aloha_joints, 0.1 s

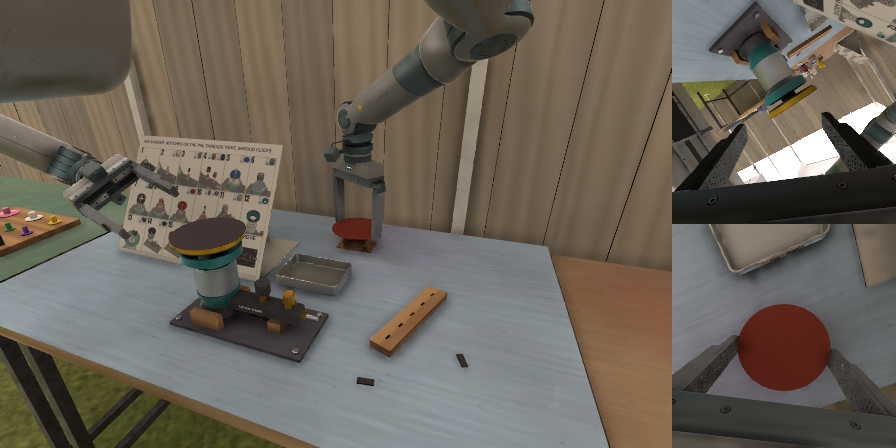R joints 74 20 -111 74 -99 61 -91, 643 -114 60, 0 0 -100, 48 88 0, 123. L joints 32 67 -83 109 156 -49 -152, 315 179 189, -17 -97 -19, 88 -24 42, 103. Torso joints 939. Base. Camera -105 -379 431, 83 36 -42, 39 -92 -2
[0.560, 1.176, -1.450, 1.895, 2.731, -0.851, -2.660, 0.80, 1.288, 0.340, -1.931, 1.299, -1.736, 1.063, -1.586, 0.96, 0.939, 0.000, 0.000, 0.000]

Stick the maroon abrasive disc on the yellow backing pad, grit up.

[0.561, 1.178, -1.450, 1.897, 2.731, -0.850, -2.659, 0.80, 1.352, 0.404, -1.954, 1.497, -1.763, 1.091, -1.458, 0.94, 0.938, 0.000, 0.000, 0.000]
